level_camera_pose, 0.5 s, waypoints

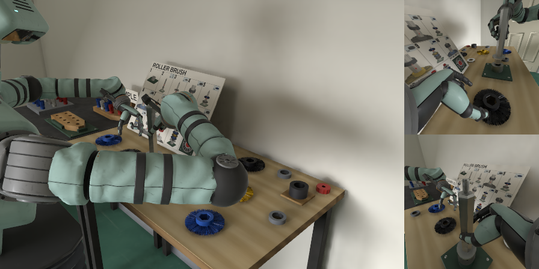R -142 387 919, -63 74 23, 34 0 94, 10, tips 16 23 104, 16 54 105, 6 38 53. L -254 466 1099, -8 77 -64, -99 0 12, 41, tips 13 -3 104, 13 -76 105, 5 -37 62. Base. Camera 537, 0 39 92, 100 0 0
R464597480437574523534500594010t500500500i500500500m500500500 L437617525492577436401500512041t500500500i500500500m500500500 B500500500

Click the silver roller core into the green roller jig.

R465598480436573524535499594000t502522492i500478491m500500501 Lm500500501
